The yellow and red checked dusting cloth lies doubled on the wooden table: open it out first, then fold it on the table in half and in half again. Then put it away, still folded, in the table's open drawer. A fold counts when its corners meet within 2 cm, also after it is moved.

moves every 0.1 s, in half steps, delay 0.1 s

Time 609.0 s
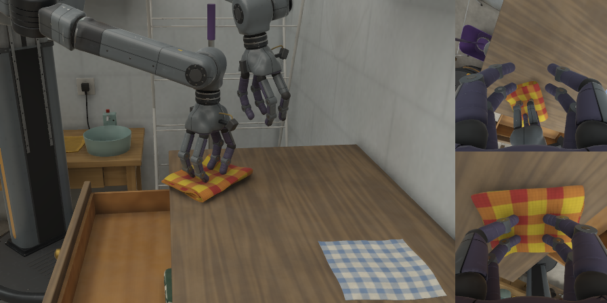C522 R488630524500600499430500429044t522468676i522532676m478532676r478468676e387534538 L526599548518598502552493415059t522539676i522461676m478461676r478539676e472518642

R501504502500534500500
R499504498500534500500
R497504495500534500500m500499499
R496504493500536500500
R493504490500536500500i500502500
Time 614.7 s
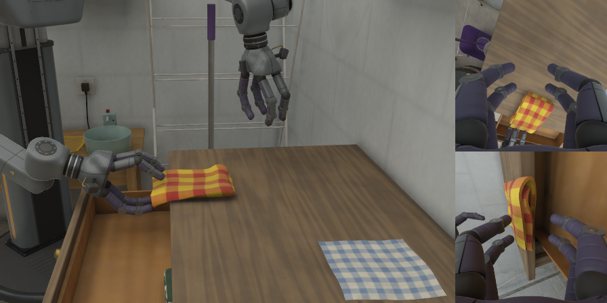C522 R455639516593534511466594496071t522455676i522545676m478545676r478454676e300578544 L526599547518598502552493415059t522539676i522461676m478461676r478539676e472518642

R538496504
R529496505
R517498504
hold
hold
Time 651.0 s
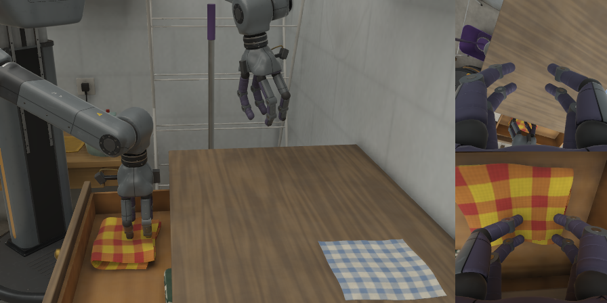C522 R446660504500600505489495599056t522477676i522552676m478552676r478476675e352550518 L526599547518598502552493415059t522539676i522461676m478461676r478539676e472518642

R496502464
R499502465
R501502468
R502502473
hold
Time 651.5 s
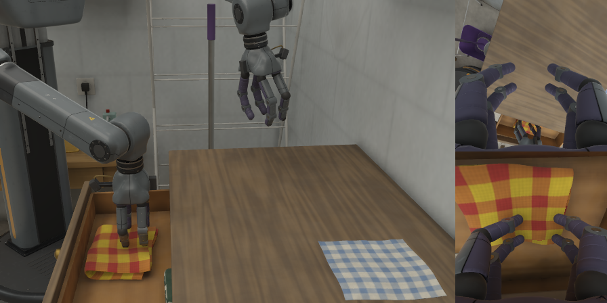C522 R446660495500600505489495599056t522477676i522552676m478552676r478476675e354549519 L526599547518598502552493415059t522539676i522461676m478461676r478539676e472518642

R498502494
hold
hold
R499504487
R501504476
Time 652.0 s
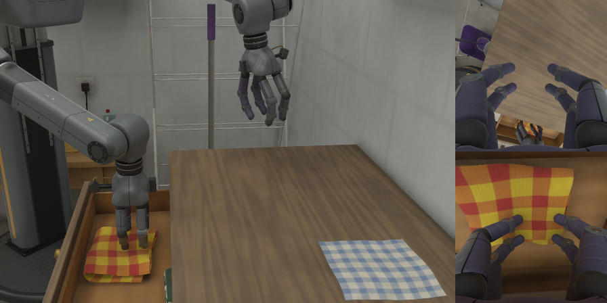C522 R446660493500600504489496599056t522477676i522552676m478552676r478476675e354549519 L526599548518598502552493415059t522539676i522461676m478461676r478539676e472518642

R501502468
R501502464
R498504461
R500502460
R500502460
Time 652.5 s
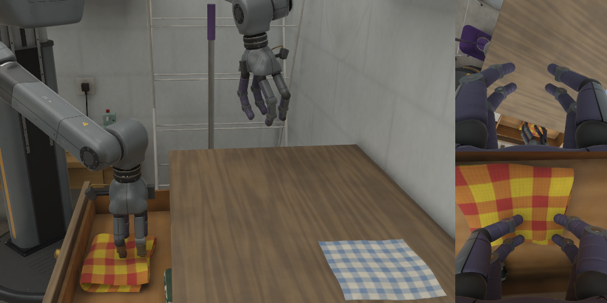C522 R446660484500600505489495599056t522477676i522552676m478552676r478477675e359548521 L526599548518598502552493415059t522539676i522461676m478461676r478539676e472518642

R501502461
R502504466
R500502471
R499502484
hold
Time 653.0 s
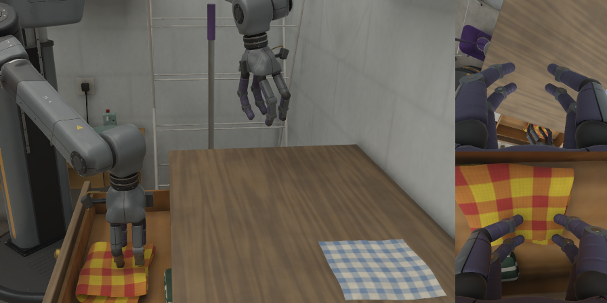C522 R447660476500600505489495599056t522477676i522552676m478552676r478477675e369546526 L526599548518598502552493415059t522539676i522461676m478461676r478539676e472518642

hold
hold
R498486497
R499472498
R498468508494504499500
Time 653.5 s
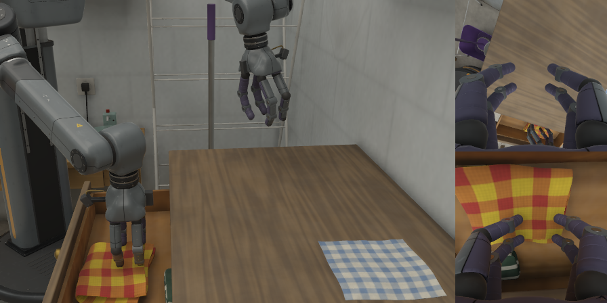C522 R447658475500600504489496599057t522476676i522552676m478552676r478476676e368546525 L526600548518598502552493415059t522539676i522461676m478461676r478539676e472518642

R497470521490508499500
R493474526488508500500
R496484517493504500500
R500494504
R503500501
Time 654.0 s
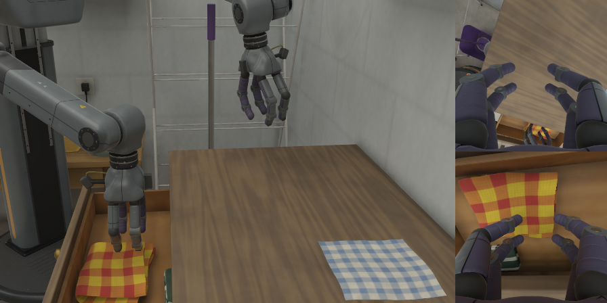C522 R446652479500600496494504600057t522475676i522552676m478552676r478475676e355544516 L526599548518598502552493415059t522539676i522461676m478461676r478539676e472518642

hold
hold
R496492517492506498500
R496486534482512498500
R495486544476514496500
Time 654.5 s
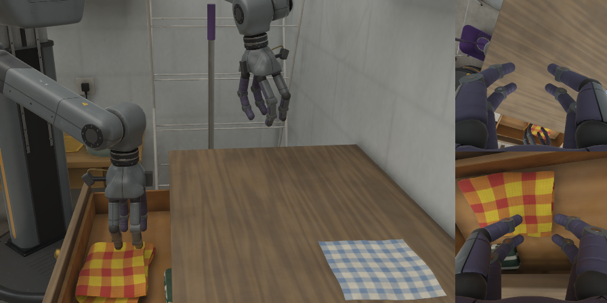C522 R446651481501600492497508600057t522475676i522552676m478552676r478475676e353544515 L526600547518598502552493415059t522539676i522461676m478461676r478539676e472518642

R494488547475516495500
R493494545474518493500
R494498542474518493500
R494500539476518492500
R496502538475518490500
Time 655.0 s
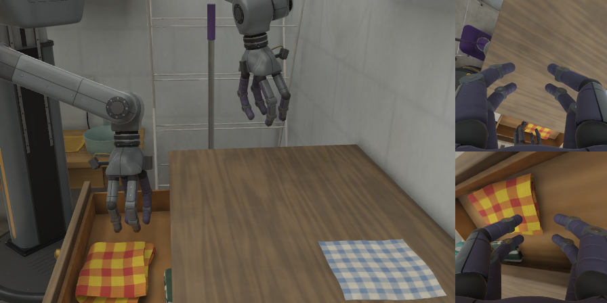C522 R444649493504594467514532594057t522475676i522552676m478552676r478475676e345541511 L526599547518598502552493415059t522539676i522461676m478461676r478539676e472518642

R496504538475518490500
R495506537475516490500
R496506534474516489500
R495510532474516489500
R496512531475514487500
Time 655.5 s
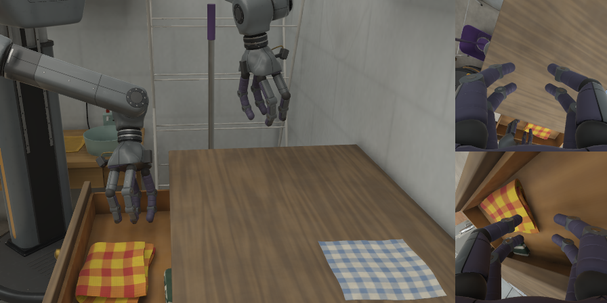C522 R443650501507583444532551580057t522475676i522552676m478552676r478475676e348544513 L526599547518598502552493415059t522539676i522461676m478461676r478539676e472518642

R496512527478514488500
R498506516486508493500
R499502506
R500500500
hold
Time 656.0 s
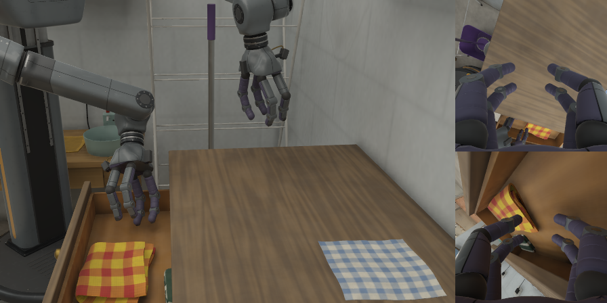C522 R443651506508574433542558570057t522475676i522552676m478552676r478475676e352548517 L526599547518598502552493415059t522539676i522461676m478461676r478539676e472518642

hold
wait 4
Ri500484500m500515500
Ri500488502m500513500
Ri500488502m500512500
Ri500489501m500508500
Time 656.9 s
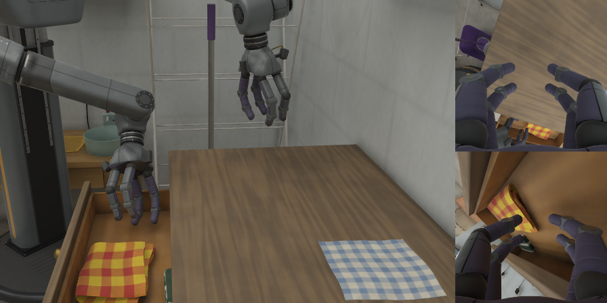C522 R443651505508574434542558570047t522475676i522541677m478564676r478475676e352548517 L526599547518598502552493415059t522539676i522461676m478461676r478539676e472518642

Ri500487500m500507501
Ri500486500m500507501
Ri500486499m500506500
Ri500486498m500507500
Ri500489498m500507500
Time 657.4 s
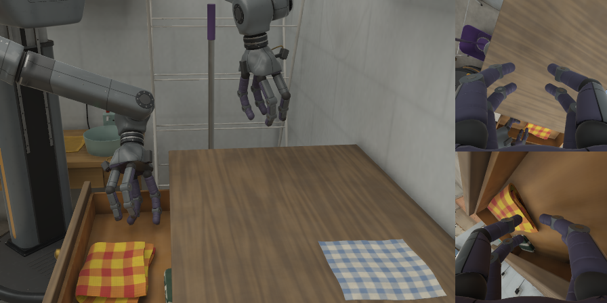C522 R443651505508574434542558570028t522475676i522523678m478574677r478475676e352548517 L526599547518598502552493415059t522539676i522461676m478461676r478539676e472518642

Rm500507500
Rm500505499
hold
R502498496
R506492484503492505500
R511486469508484512500
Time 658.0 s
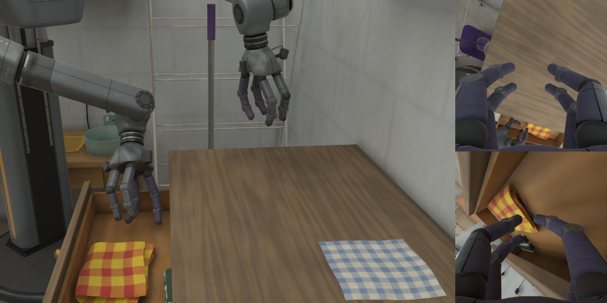C522 R443651505508574434542558570020t522475676i522514676m478583676r478475676e352548517 L526599547518598502552493415059t522539676i522461676m478461676r478539676e472518642

R516484459511480514500
R522486453513478516500
R524490449513476516500
R527494449511476514500
R528498451510476512500
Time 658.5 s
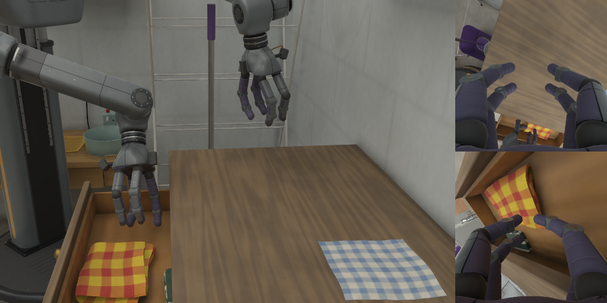C522 R448648494509581443519555581020t522475676i522514676m478583676r478475676e351543514 L526599547518598502552493415059t522539676i522461676m478461676r478539676e472518642

R530504454509476511500
R530508454510476508500
R530512454509480506500
R527516457506486506500
R521520458502492503500
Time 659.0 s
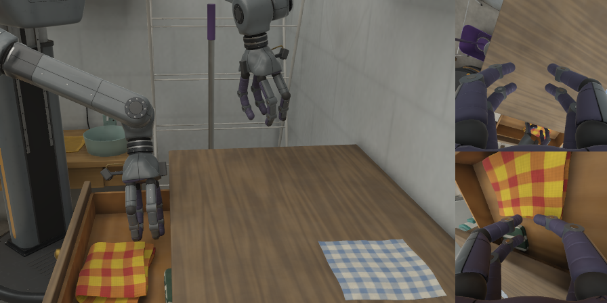C522 R456650481512587453496548588020t522475676i522514676m478583676r478475676e355542515 L526599547518598502552493415059t522539676i522461676m478461676r478539676e472518642

R512518464500496500500
R505514471
R499508484
hold
hold
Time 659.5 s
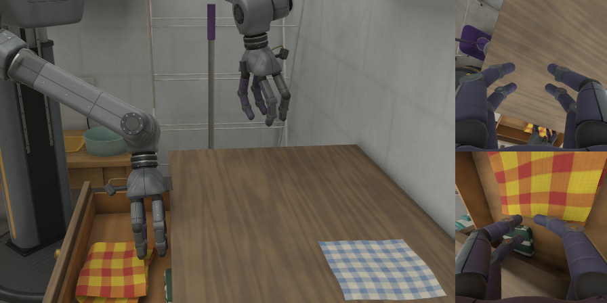C522 R459654473512588454492547588020t522475676i522514676m478583676r478475676e360544519 L526600547518598502552493415059t522539676i522461676m478461676r478539676e472518642

hold
R497502502
R494502502
R488502500
R486502500
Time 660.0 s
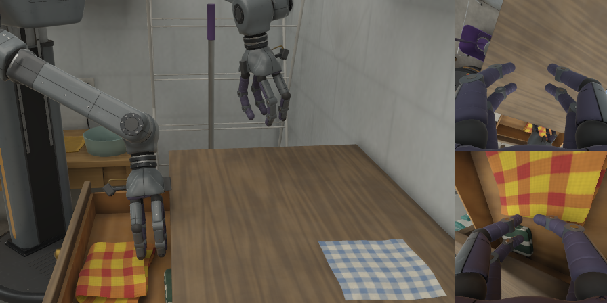C522 R459655473512588454492547588020t522475676i522514676m478583676r478475676e360544519 L526600547518598502552493415059t522539676i522461676m478461676r478539676e472518642

R484500498m500501500
R486500497
R489500498m500502501
R489502498
R487502499
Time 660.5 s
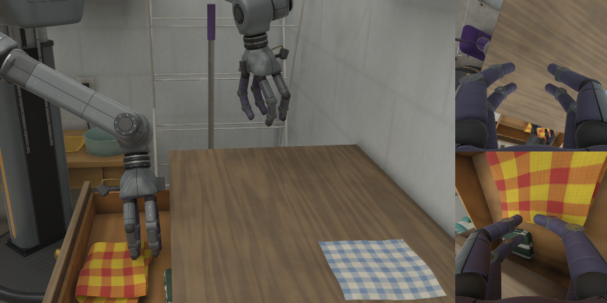C522 R455655473512588454492547588020t522475676i522514676m478584676r478475676e356543517 L526599547518598502552493415059t522539676i522461676m478461676r478539676e472518642

R488502500
Rm500500499
Rm500503497
R499502498m500507495
Rm500506496
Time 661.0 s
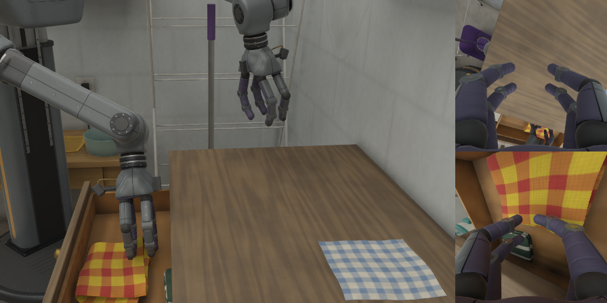C522 R454655473512588455492546588020t522475676i522514676m478584676r478475676e354543516 L526599547518598502552493415059t522539676i522461676m478461676r478539676e472518642

Rm500503497
R500500500m500499500
Rm500495504
R503500501m500493505
R507498500m500493505
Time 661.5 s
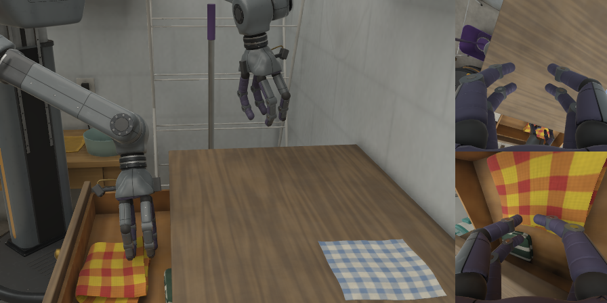C522 R453655473512588454492547588020t522475676i522514676m478587673r478475676e354543516 L526599547518598502552493415059t522539676i522461676m478461676r478539676e472518642

R512498500m500491505
R516498499m500494503
R519496497m500498500
R518492491m500503497
R514490481m500505497
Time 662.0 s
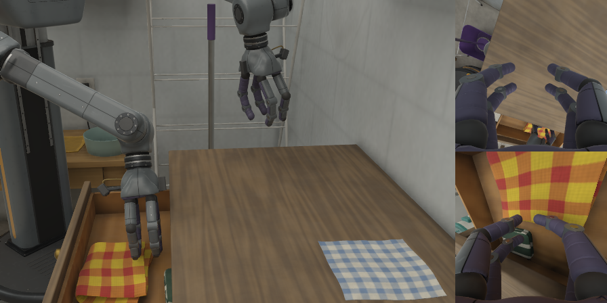C522 R457654472512588454492547588020t522475676i522514676m478578679r478475676e358543517 L526600547518598502552493415059t522539676i522461676m478461676r478539676e472518642

R513490472m500505498
R509492473m500503499
R503494486
hold
R500498500
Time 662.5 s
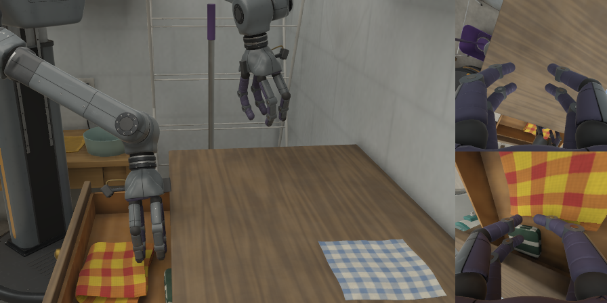C522 R460652467512588454492547588020t522475676i522514676m478583676r478475676e361543519 L526600547518598502552493415059t522539676i522461676m478461676r478539676e472518642

hold
R500500507
R498502523
R496504534
R495504544
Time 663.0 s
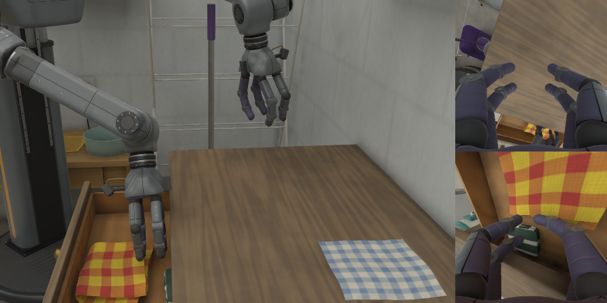C522 R459652469512588454492547588020t522475676i522514676m478584676r478475676e360543518 L526600547518598502552493415059t522539676i522461676m478461676r478539676e472518642

R492506546e488496493
R487508539e490496492
R486506523
R485502503
R485500491
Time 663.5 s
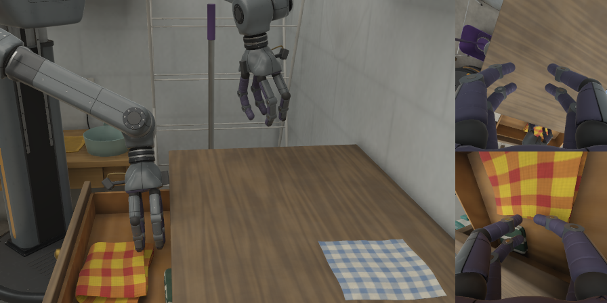C522 R457654479512588454492547588020t522475676i522514676m478584676r478475676e357542516 L526600547518598502552493415059t522539676i522461676m478461676r478539676e472518642

R487500487
R489500490
R489500490
R490500492
R493500493
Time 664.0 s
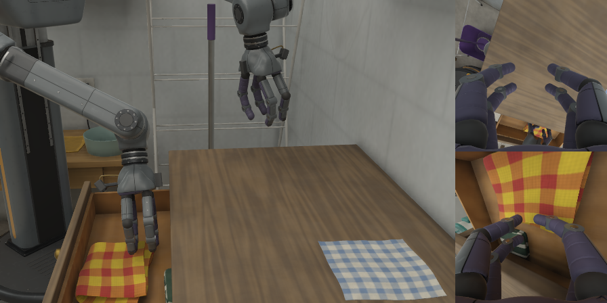C522 R453654476512588454492547588020t522475676i522514676m478584676r478475676e354542515 L526599547518598502552493415059t522539676i522461676m478461676r478539676e472518642

R494500494
hold
hold
hold
R509498511
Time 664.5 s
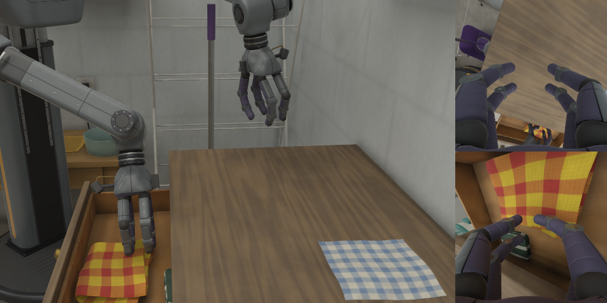C522 R452654475512588454492547588020t522475676i522514676m478584676r478475676e353542514 L526599547518598502552493415059t522539676i522461676m478461676r478539676e472518642

R516496521
R517492534
R512490545499502498500
R505490552497508495500
R495492551494516494500
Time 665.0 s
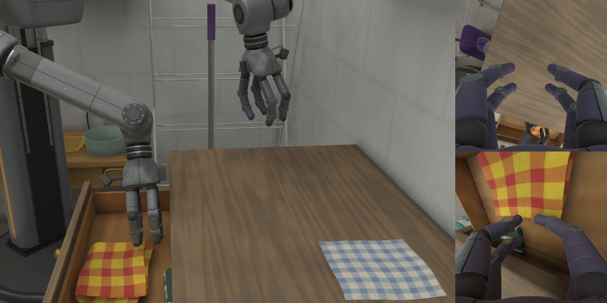C522 R456652484512588453494548588020t522475676i522514676m478584676r478475676e355542515 L526600547518598502552493415059t522539676i522461676m478461676r478539676e472518642

R486496552492520491500
R481498552491524489500
R475500547490526488500
R473500546489528486500
R469502541487528484500
